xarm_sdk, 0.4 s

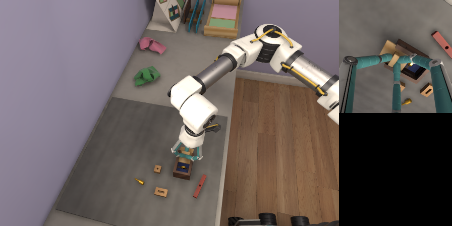R 555 -217 63, 11 -7 -99, 14 99 -5, 7, tips 0 -13 199, 5 7 198, -5 6 197. Camera 548 173 846, 9 -59 -80, -99 -11 -3
arm.set_servo_cartesian([554.9, -217.4, 63.4, -176.9, 6.7, 172.2])
arm.set_gripper_position(34)
arm.move_thumb(0.0, -13.4, 199.3)
arm.move_index(4.7, 6.5, 197.5)
arm.move_middle(-5.3, 6.5, 197.3)

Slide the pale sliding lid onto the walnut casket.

arm.set_servo_cartesian([557.3, -204.7, 64.0, -177.0, 6.7, 172.1])
arm.set_gripper_position(0)
arm.move_thumb(0.0, -1.2, 195.2)
arm.move_index(-3.0, -1.7, 193.6)
arm.move_middle(2.2, -1.6, 193.5)
